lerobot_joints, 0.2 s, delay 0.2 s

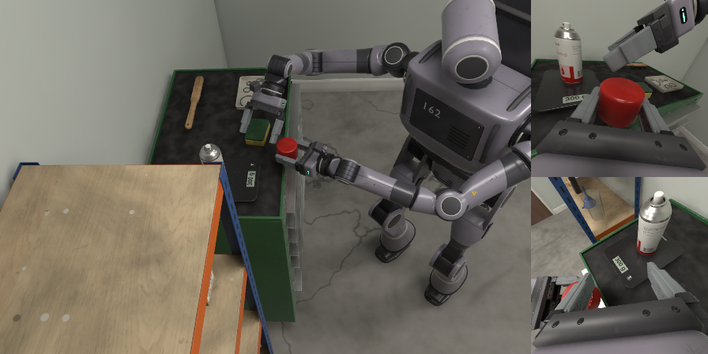R joints 53 62 -22 103 -107 78 6, 543 -368 142, 70 25 -66, 34 -94 0, 94. L joints 64 -15 -65 59 -101 21 -28, 499 -295 88, 27 -95 -13, -96 -27 -1, 64. Torso joints 368. Camera 1089 456 1211, -34 -51 -79, -75 65 -10
{"right_j1.pos": 52.7, "right_j2.pos": 61.8, "right_j3.pos": -21.9, "right_j4.pos": 102.9, "right_j5.pos": -106.9, "right_j6.pos": 78.0, "right_j7.pos": 6.2, "right_grip.pos": 100, "left_j1.pos": 63.9, "left_j2.pos": -15.4, "left_j3.pos": -65.2, "left_j4.pos": 58.9, "left_j5.pos": -100.8, "left_j6.pos": 20.8, "left_j7.pos": -28.0, "left_grip.pos": 68, "t1.pos": 368.4}

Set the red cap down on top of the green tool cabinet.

{"right_j1.pos": 61.5, "right_j2.pos": 59.0, "right_j3.pos": -25.6, "right_j4.pos": 115.5, "right_j5.pos": -106.1, "right_j6.pos": 97.3, "right_j7.pos": 23.9, "right_grip.pos": 89, "left_j1.pos": 63.9, "left_j2.pos": -15.4, "left_j3.pos": -65.2, "left_j4.pos": 58.8, "left_j5.pos": -100.9, "left_j6.pos": 20.8, "left_j7.pos": -27.9, "left_grip.pos": 58, "t1.pos": 368.3}
